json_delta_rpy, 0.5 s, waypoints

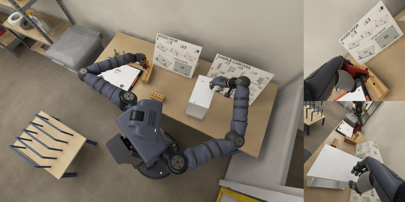R 588 -34 308, 0 3 -100, -15 99 3, 21, tips 15 29 124, 21 65 125, 4 65 125, -13 66 122, -28 68 109. L 376 524 243, 3 4 -100, -93 -38 -4, 28, tips 37 -27 122, 17 -75 126, 3 -66 124, -12 -62 121, -28 -83 110. Base. Camera 32 -226 1282, 17 38 -91, 78 -61 -11

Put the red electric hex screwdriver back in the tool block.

{"right": {"position": {"x": -0.4, "y": -0.3, "z": 0.2}, "grip": 0.23, "thumb": {"thumb_x": 0.1, "thumb_y": 0.0, "thumb_z": 0.0}, "index": {"index_x": 0.0, "index_y": -0.1, "index_z": 0.0}, "middle": {"middle_x": -0.1, "middle_y": -0.2, "middle_z": 0.1}, "ring": {"ring_x": 0.0, "ring_y": 0.1, "ring_z": 0.0}, "little": {"little_x": 0.1, "little_y": 0.2, "little_z": 0.0}}, "left": {"position": {"x": -3.2, "y": 5.3, "z": -4.8}, "rotation": {"roll": 1.5, "pitch": 5.6, "yaw": 0.4}, "grip": 0.13, "thumb": {"thumb_x": -11.5, "thumb_y": -39.5, "thumb_z": -18.0}, "index": {"index_x": 1.9, "index_y": 32.1, "index_z": -10.4}, "middle": {"middle_x": 1.7, "middle_y": 11.2, "middle_z": -4.6}, "ring": {"ring_x": 0.0, "ring_y": 0.2, "ring_z": -0.1}, "little": {"little_x": 0.1, "little_y": 0.1, "little_z": 0.0}}, "base": {"forward": -0.2, "left": 0.0, "turn_left": 0.0}}
